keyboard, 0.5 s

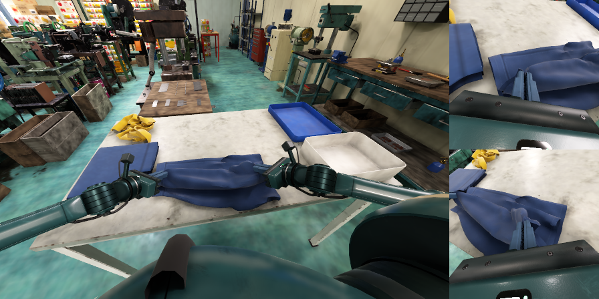R 121 416 360, -55 54 64, 75 0 66, 3. L -229 440 350, 32 54 78, 93 0 -38, 4. Base. Head -15 42. Camera 509, 0 67 74, 100 0 0

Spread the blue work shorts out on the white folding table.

R> a8 r50 w40 k1 e5 l1 x1 L> a3 r32 w28 k2 q5 j1 x4
